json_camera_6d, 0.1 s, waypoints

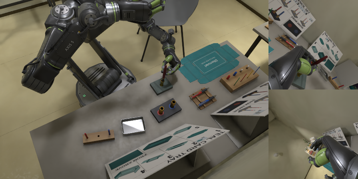R 66 -306 644, 60 -67 44, 80 51 -31, 29, tips 15 25 124, 24 68 125, 6 69 125, -10 40 66, -21 39 60. L 154 -85 986, -59 71 -39, -81 -52 29, 2, tips 15 -34 124, 16 -58 126, 6 -45 64, -10 -42 57, -21 -41 52. Base. Camera 1640, 3 -54 -84
{"right": {"position": [0.066, -0.306, 0.644], "rotation": [0.020, -0.539, -0.842, 0.802, 0.512, -0.309], "gripper": 0.029, "thumb": [0.015, 0.025, 0.124], "index": [0.024, 0.068, 0.125], "middle": [0.006, 0.069, 0.125], "ring": [-0.010, 0.040, 0.066], "little": [-0.021, 0.039, 0.060]}, "left": {"position": [0.154, -0.085, 0.986], "rotation": [-0.001, -0.483, -0.875, -0.806, -0.518, 0.287], "gripper": 0.002, "thumb": [0.015, -0.034, 0.124], "index": [0.016, -0.058, 0.126], "middle": [0.006, -0.045, 0.064], "ring": [-0.010, -0.042, 0.057], "little": [-0.021, -0.041, 0.052]}, "base": [0.000, 0.000, 0.000]}

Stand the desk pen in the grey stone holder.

{"right": {"position": [0.066, -0.306, 0.644], "rotation": [0.021, -0.546, -0.838, 0.802, 0.510, -0.312], "gripper": 0.029, "thumb": [0.015, 0.025, 0.124], "index": [0.024, 0.069, 0.125], "middle": [0.006, 0.069, 0.125], "ring": [-0.010, 0.040, 0.066], "little": [-0.021, 0.039, 0.060]}, "left": {"position": [0.154, -0.082, 0.992], "rotation": [0.004, -0.483, -0.875, -0.806, -0.520, 0.283], "gripper": 0.000, "thumb": [0.017, -0.042, 0.122], "index": [0.018, -0.049, 0.123], "middle": [0.006, -0.045, 0.064], "ring": [-0.010, -0.041, 0.058], "little": [-0.021, -0.041, 0.052]}, "base": [0.000, 0.000, 0.001]}
